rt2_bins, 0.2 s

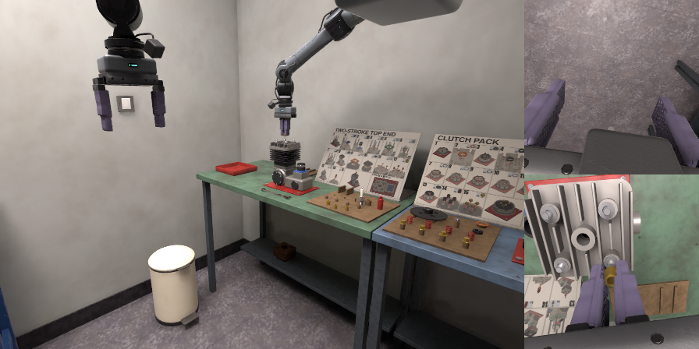R 612 -350 250, 0 0 -100, 100 9 0, 12. L 325 458 361, 0 0 -100, 0 -100 0, 94. Base. Camera -265 686 403, 68 -68 -25, -71 -70 -1

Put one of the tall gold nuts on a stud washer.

0 128 128 123 128 128 128 255 128 128 128 128 128 128 0 128 128 128
